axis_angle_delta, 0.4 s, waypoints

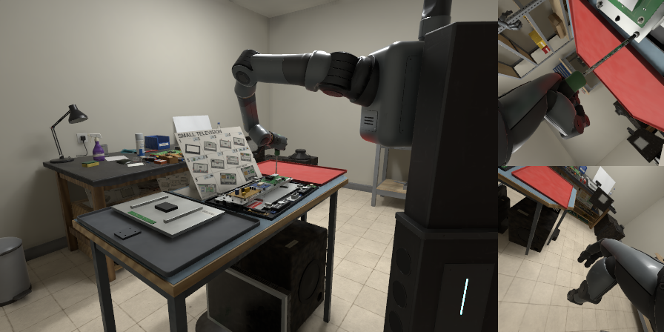R 469 -516 183, 0 0 -100, 84 54 0, 63, tips 16 7 123, 27 86 125, 6 86 125, -16 86 121. L 667 336 175, 99 6 -16, -3 98 22, 0, tips 23 -35 95, 24 -41 68, 6 -39 65, -13 -37 59. Base. Camera -683 453 370, 98 1 -22, 1 -100 -1

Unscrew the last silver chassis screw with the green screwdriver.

right position: 0.1 0.0 0.0; rotation: -0.93 0.32 -0.17 0.1; gripper: 6.2; thumb: 0.0 0.1 0.0; index: 0.0 -0.1 0.0; middle: 0.0 0.1 0.0; ring: 0.0 0.0 0.0
left position: -0.3 2.2 -0.2; rotation: -0.02 -0.03 1.00 18.1; thumb: 0.0 -0.1 -0.1; index: 0.0 0.0 -0.2; middle: 0.0 -0.2 -0.3; ring: 0.0 -0.1 -0.1
base: 0.0 0.0 0.0
